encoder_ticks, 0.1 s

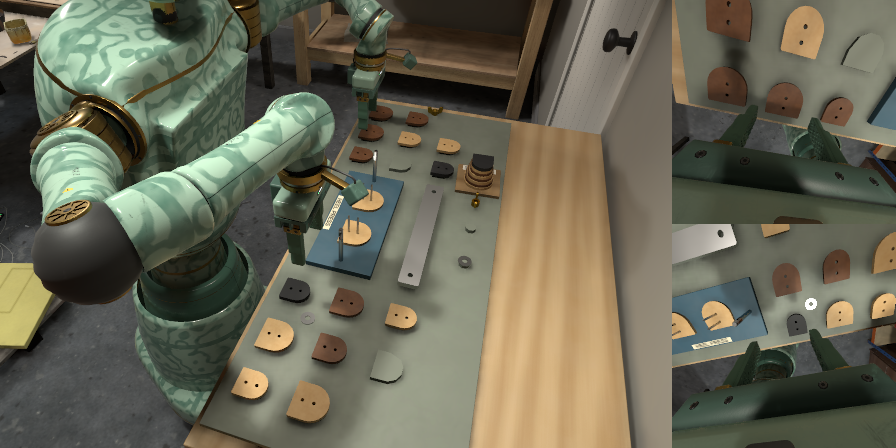R joints 126 48 -102 127 -106 102 -135, 405 -180 130, 1 1 -100, 0 -100 -1, 69. L joints 100 73 -86 135 127 -112 99, 376 290 67, 0 0 -100, 1 -100 0, 71. Torso joints 241. Base. Camera 613 -673 686, -22 68 -70, 95 31 0
3481,2595,882,3494,841,3208,512,69,3191,2878,1065,3587,3495,778,3175,71,241,0,0,2048

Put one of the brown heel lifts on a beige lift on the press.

3518,2713,846,3534,822,3244,420,69,3192,2878,1064,3587,3495,777,3176,71,241,0,0,2048
